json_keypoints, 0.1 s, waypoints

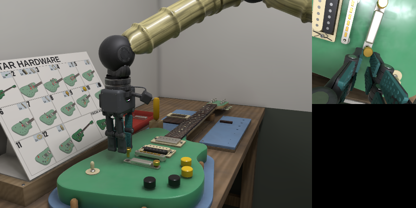R 798 -94 92, 0 0 -100, 11 99 0, 16. Base. Camera 469 568 379, 32 -92 -24, -94 -33 0
{"arm": {"points": [798.7, -94.4, 211.9, 796.4, -111.9, 91.9, 800.3, -76.4, 92.0]}, "base": [0.0, 0.0, 0.000]}

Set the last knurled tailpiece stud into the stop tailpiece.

{"arm": {"points": [798.6, -94.5, 201.9, 796.7, -109.6, 81.9, 800.0, -78.7, 82.0]}, "base": [0.0, 0.0, 0.001]}
